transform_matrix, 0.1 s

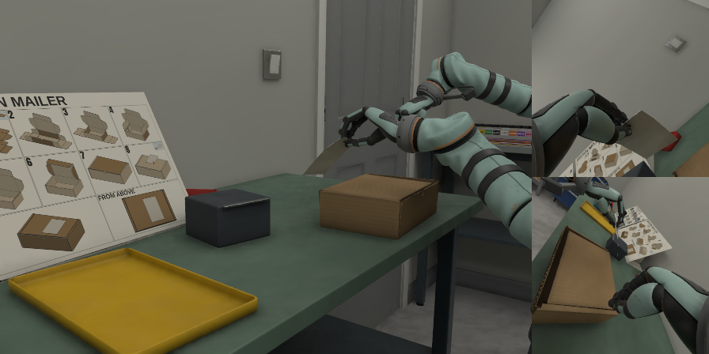R 468 -205 150, 8 12 -99, 57 81 14, 0, tips 11 41 102, 18 39 104, 2 41 104. L 496 42 175, 83 -7 -55, -55 3 -83, 0, tips 13 -35 104, 18 -43 104, 4 -46 104. Base. Camera 96 916 276, 55 -82 -18, -83 -56 0
right matrix: -0.816 0.573 0.080 0.468 0.578 0.807 0.119 -0.205 0.004 0.143 -0.990 0.150; gripper: 0.000; thumb: 0.011 0.041 0.102; index: 0.018 0.039 0.104; middle: 0.002 0.041 0.104
left matrix: -0.072 -0.554 0.830 0.496 -0.997 0.031 -0.066 0.042 0.011 -0.832 -0.554 0.175; gripper: 0.000; thumb: 0.013 -0.035 0.104; index: 0.018 -0.043 0.104; middle: 0.004 -0.046 0.104
base: 0.000 0.000 0.000

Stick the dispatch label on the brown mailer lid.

right matrix: -0.816 0.573 0.080 0.467 0.578 0.807 0.119 -0.205 0.003 0.143 -0.990 0.150; gripper: 0.001; thumb: 0.016 0.059 0.093; index: 0.016 0.026 0.098; middle: 0.005 0.036 0.101
left matrix: -0.015 -0.550 0.835 0.480 -1.000 -0.006 -0.022 -0.012 0.017 -0.835 -0.550 0.167; thumb: 0.014 -0.044 0.101; index: 0.017 -0.036 0.101; middle: 0.004 -0.043 0.102
base: 0.000 0.000 -0.001
